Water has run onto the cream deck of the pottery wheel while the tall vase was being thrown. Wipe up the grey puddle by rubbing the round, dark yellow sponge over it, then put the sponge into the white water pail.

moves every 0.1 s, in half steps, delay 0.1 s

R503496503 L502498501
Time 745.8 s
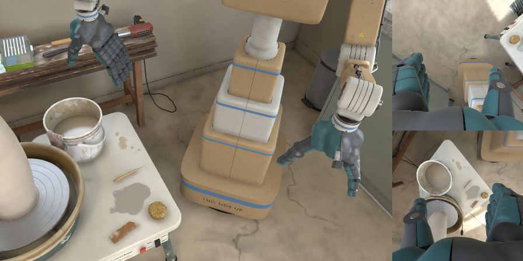C548 R436682477500600500596500471156t500404681i543593684m514593684r486593684l457593684e448621559 L601689386500600500404500529156t500597680i543407683m514407683r486407683l457407683e634650458

R504496501
R506498500498498499500
R514500496497496495500 L503496503
R521502492496494492500
R529504488493492489500
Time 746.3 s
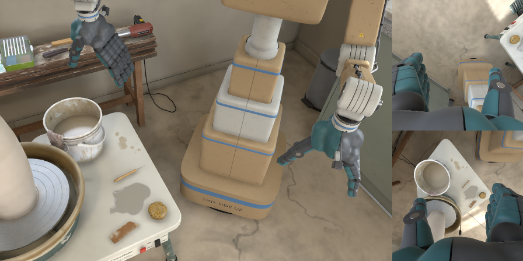C548 R438683476503600499596497473156t500404681i543593684m514593684r486593684l457593684e448622559 L601689386500600500404500529156t500597680i543407683m514407683r486407683l457407683e634650458

R539506485490490484500 L502498501
R546506481487488481500
R554506478485488480500
R561506474482486477500
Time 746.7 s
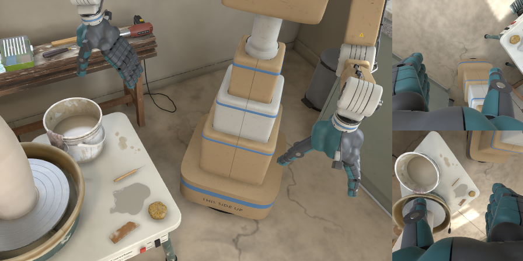C548 R446685472515599492597484481156t500404681i543593684m514593684r486593684l457593684e450624559 L601689386500600500404500529156t500597680i543407683m514407683r486407683l457407683e634650458

R569502470479484474500
R574498467476484471500
R577492464473484468500
R580484461469486467500
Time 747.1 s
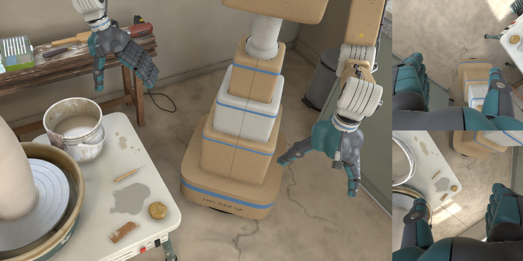C548 R461686465535591480593463497156t500404681i543593684m514593684r486593684l457593684e453628559 L601689386500600500404500529156t500597680i543407683m514407683r486407683l457407683e634650458

R581476457466488468500
R583468453463490467500
R579458450459492464500
R573450450456496462500
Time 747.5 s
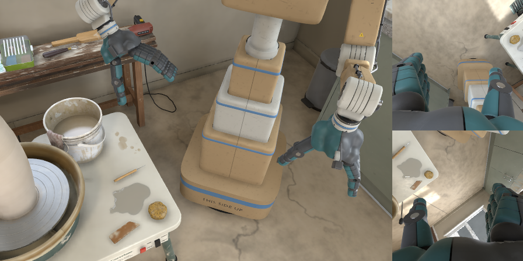C548 R481679453561569461579441520156t500404681i543593684m514593684r486593684l457593684e458635560 L601689386500600500404500529156t500597680i543407683m514407683r486407683l457407683e634650457

R563440449453502464500
R553432448450508465500
R539426445449514464500
R521424448450520465500
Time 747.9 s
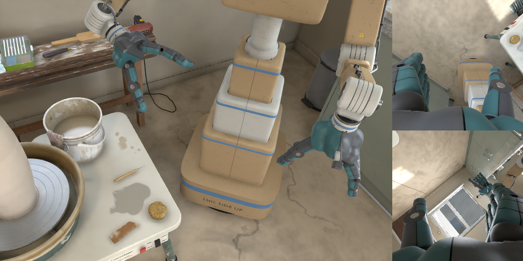C548 R492667442572538442565434537156t500404681i543593684m514593684r486593684l457593684e463639561 L601689386500600500404500529156t500597680i543407683m514407683r486407683l457407683e634650458

R504426451454526466500
R483430455456532467500
R466438457460540468500
R447450462466546468500
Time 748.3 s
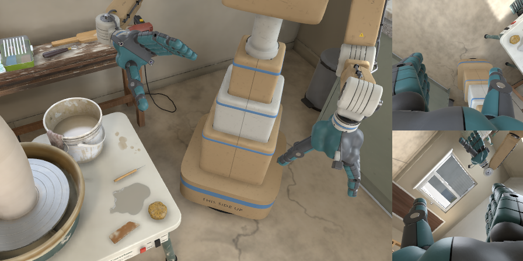C548 R490651431563499422557433547156t500404681i543593684m514593684r486593684l457593684e471646562 L601689386500600500404500529156t500597680i543407683m514407683r486407683l457407683e634650457

R432466469473550468500
R421486476481554468500
R415510485489556469500
R412536492497558470500
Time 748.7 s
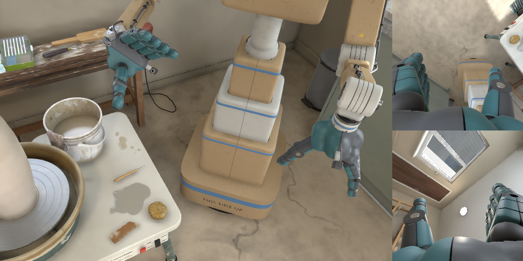C548 R474646424528474408556427538156t500404681i543593684m514593684r486593684l457593684e480651563 L601689386500600500404500529156t500597680i543407683m514407683r486407683l457407683e634650458

R415562502508556469500
R425586509517552468500
R440608516524546466500
R462628521530540466500
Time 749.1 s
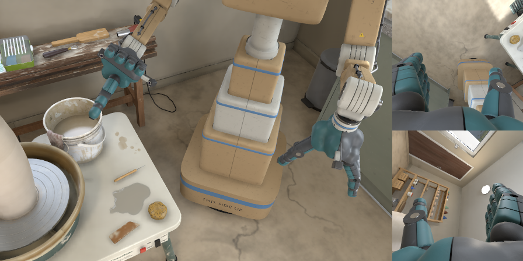C548 R456661424486480403548413511156t500404681i543593684m514593684r486593684l457593684e492656565 L601689386500600500404500529156t500597680i543407683m514407683r486407683l457407683e634650457

R487640525535532463500
R514646521539522458500
R539624492536510449500
R548574449528498442500
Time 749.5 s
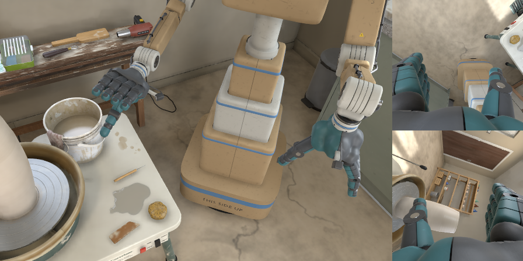C548 R454691428466512407520404480156t500404681i543593684m514593684r486593684l457593684e505660565 L601689386500600500404500529156t500597680i543407683m514407683r486407683l457407683e634650457

R548530419521494437500
R547504414519494441500
R550500424523494449500
R565506435530486468500
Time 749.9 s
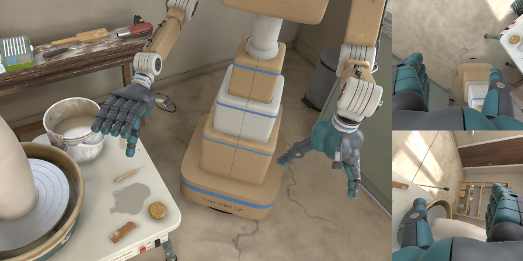C548 R464699411480539410478409465156t500404681i543593684m514593684r486593684l457593684e505663551 L601689386500600500404500529156t500597680i543407683m514407683r486407683l457407683e634650457

R584518448535472488500
R602524458537458504500
R612520467533448509500
R618510475529442509500
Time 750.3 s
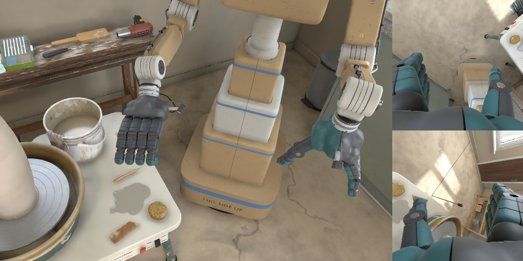C548 R484705401502562421484423439156t500404681i543593684m514593684r486593684l457593684e505663535 L601689386500600500404500529156t500597680i543407683m514407683r486407683l457407683e634650458

R619500484527438509500
R616490492523434507500
R598486503520434511500
R561486512515436520500
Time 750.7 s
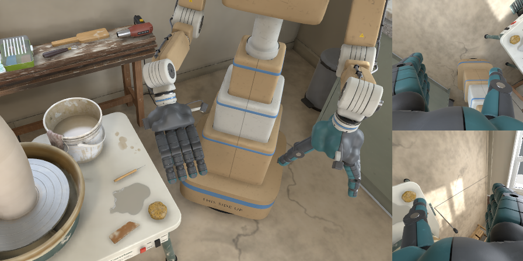C548 R512705398531577445526437427156t500404681i543593684m514593684r486593684l457593684e510660516 L602689386500600500404500529156t500597680i543407683m514407683r486407683l457407683e634650458

R518490516511438531500
R480494517509444537500
R459494516509448537500
R455492517510452535500
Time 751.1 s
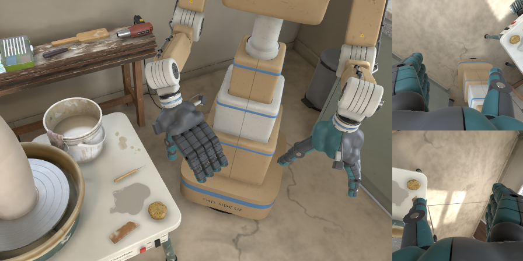C548 R512704401531587462564451441156t500404681i543593684m514593684r486593684l457593684e509657508 L602689386500600500404500529156t500597680i543407683m514407683r486407683l457407683e634650458

R455488517510456533500
R456484517511460531500
R459482516512462527500
R461482517512464523500
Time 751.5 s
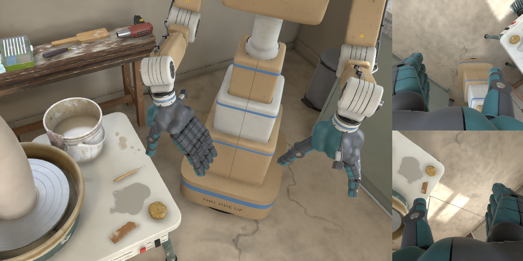C548 R503702404520595477589473464156t500404681i543593684m514593684r486593684l457593684e505653501 L602689386500600500404500529156t500597680i543407683m514407683r486407683l457407683e634650458

R463480515512468521500
R466478514511472518500
R470478513511474516500
R472480514510478514500
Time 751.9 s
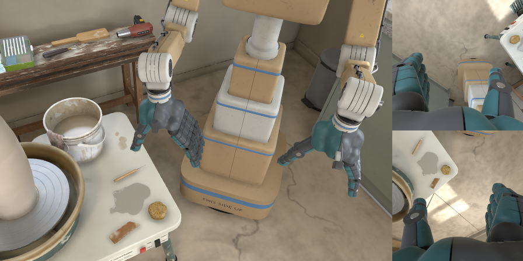C548 R495698407510599489598488485156t500404681i543593684m514593684r486593684l457593684e503650496 L602689386500600500404500529156t500597680i543407683m514407683r486407683l457407683e634650458

R477480512509480511500
R480480510510484509500
R484484510508486507500
R487486508506488506500
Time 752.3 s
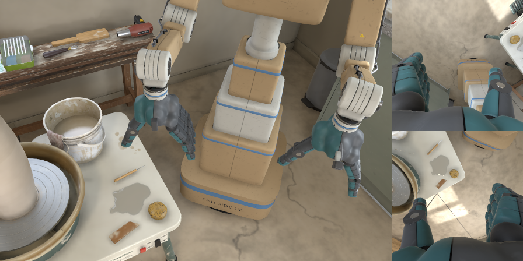C548 R490695410503600497600497499156t500404681i543593684m514593684r486593684l457593684e502647492 L601689386500600500404500529156t500597680i543407683m514407683r486407683l457407683e634650458

R491488508504492506500
R494490504503496503500
R497494503
R499496504502498501500
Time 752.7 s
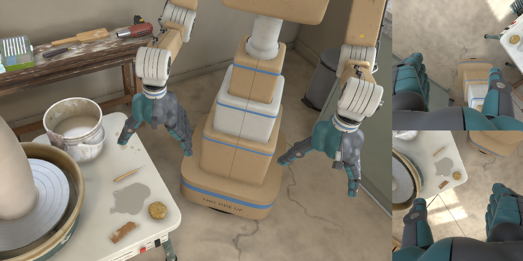C548 R488693411500600500600500505156t500404681i543593684m514593684r486593684l457593684e501646491 L602689386500600500404500529156t500597680i543407683m514407683r486407683l457407683e634650458

hold
hold
hold
hold
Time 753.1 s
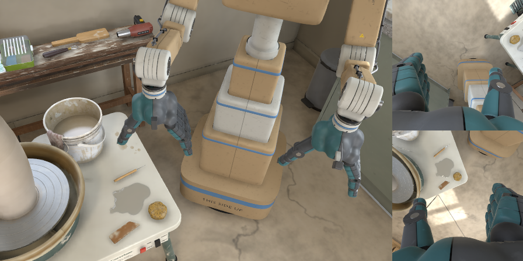C548 R488693411500600501600500506156t500404681i543593684m514593684r486593684l457593684e501646491 L602689386500600500404500529156t500597680i543407683m514407683r486407683l457407683e634650458

hold
R501494503
hold
R501494503
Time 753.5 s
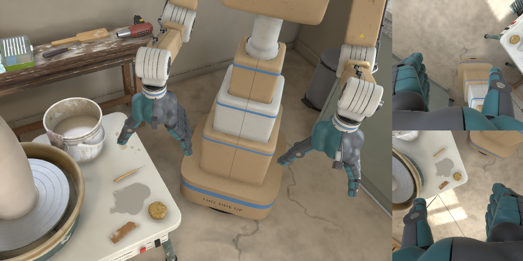C548 R488693411500600501600500506156t500404681i543593684m514593684r486593684l457593684e501646490 L602689386500600500404500529156t500597680i543407683m514407683r486407683l457407683e634650458

hold
hold
hold
R501502504 L501500503
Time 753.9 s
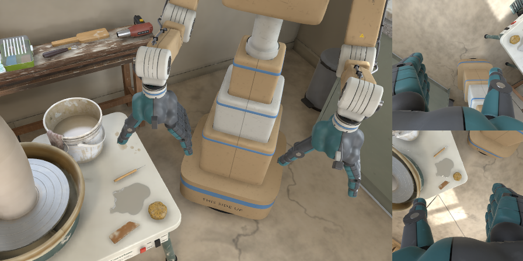C548 R488692411500600501600500506156t500404681i543593684m514593684r486593684l457593684e501646490 L602689386500600500404500529156t500597680i543407683m514407683r486407683l457407683e634650458

R501508504e499506496 L501508503e498506493
R501516503e498516493 L501516503e498516493
R501524503e498524493 L499524504e496526492
R499530502e498530493 L499530502e496530492
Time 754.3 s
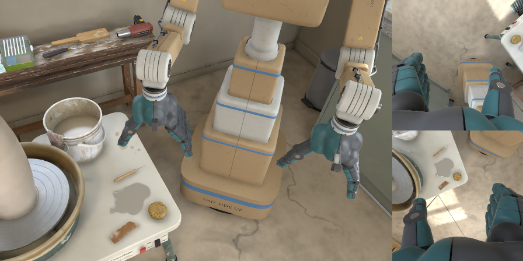C548 R488696411500600501600500506156t500404681i543593684m514593684r486593684l457593684e501648491 L602693386500600500404500529156t500597680i543407683m514407683r486407683l457407683e634652458

R499538502e498536493 L499538502e498536493
R499544502e498538493 L501542503e498540493
R501550503e499542496 L501550503e497542495
R501546503e499540496 L499546502e497540495
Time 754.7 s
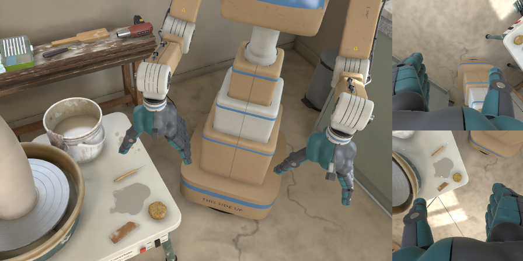C548 R488705411500600501600500506156t500404681i543593684m514593684r486593684l457593684e501656491 L602702386500600500404500529156t500597680i543407683m514407683r486407683l457407683e634661458

R501544503e499540496 L499544504e497540495
R499538502e498538493 L499538502e498538493
R501538504e498538493 L501540503e498540493
R501534503e496538492 L501536503e499538491
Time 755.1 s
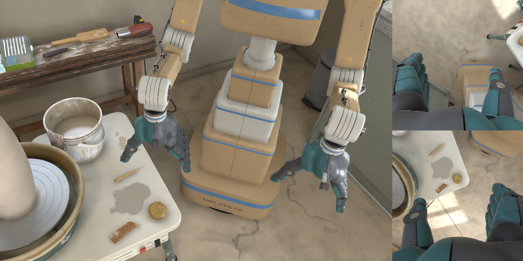C548 R488716411500600501600500506156t500404681i543593684m514593684r486593684l457593684e501668491 L601713386500600500404500529156t500597680i543407683m514407683r486407683l457407683e634673458

R501538503e498540493 L501538503e499540491
R499540502e496540492 L501540503e499540491
R499542502e498540493 L499542502e498540493
R499538502e498538493 L499540502e498538493
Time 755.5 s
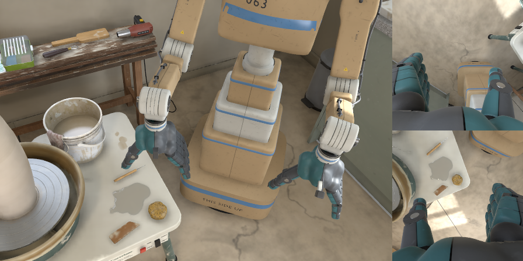C548 R488726411500600501600500506156t500404681i543593684m514593684r486593684l457593684e501678491 L602723386500600500404500529156t500597680i543407683m514407683r486407683l457407683e634682458

R501536503e498538493 L501540503e498538493
R501536503e498538493 L501540504502500501500e499538491
R501538503e496540492 L501542504e499540491
R499540502e496540492 L501548504503500499500e497542495
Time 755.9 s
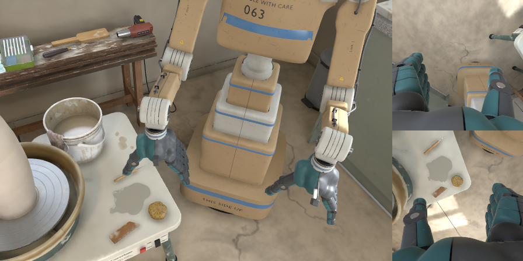C548 R488733411500600501600500506156t500404681i543593684m514593684r486593684l457593684e501685491 L602731387500600501404500529156t500597680i543407683m514407683r486407683l457407683e634689458

R499538502e496540492 L503548505e497542495
R499536502e496540492 L502548507e497542495
R501538503e498540493 L502550507503500499500e497542495
R501538503e496540492 L502550507e497542495
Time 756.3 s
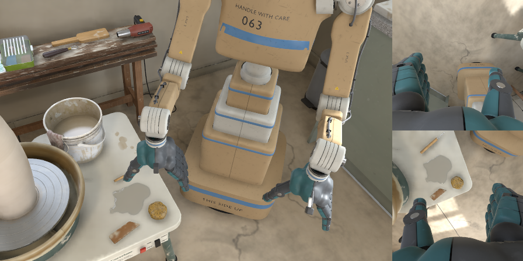C548 R488742411500600501600500506156t500404681i543593684m514593684r486593684l457593684e500695491 L602742387501600502404500529156t500597680i543407683m514407683r486407683l457407683e634699458

R499542502e496542492 L502552507503500499500e497542495
R500538500e497540491 L502548507e498542493
R501538503e496540492 L500550506503500499500e498542493
R501536503e496542492 L502552507503500499500e498542493
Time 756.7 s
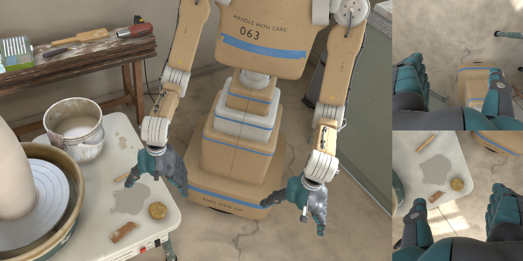C548 R488751411500600501600500506156t500404681i543593684m514593684r486593684l457593684e500705490 L602754388502600504404500529156t500597680i543407683m514407683r486407683l457407683e634709458

R499538502e496542492 L502550507503500499500e500542494
R499540502e496542492 L501552509504500499500e499544496
R499538502e496542492 L501554509e499544496
R499538502e496542492 L503554509503500499500e499544496
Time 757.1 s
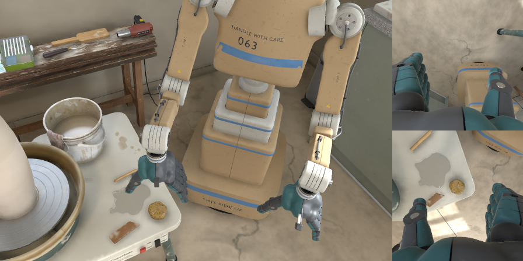C548 R488761411500600501600500506156t500404681i543593684m514593684r486593684l457593684e500717490 L603767390502600508404500529156t500597680i543407683m514407683r486407683l457407683e634722458

R499536502e496542492 L503554509503500499500e499544496
R501536503e496542492 L501552509504500499500e499544496
R502536501e496542492 L503552509e500544494
R500532500e495542490 L504548508503500499500e500544494
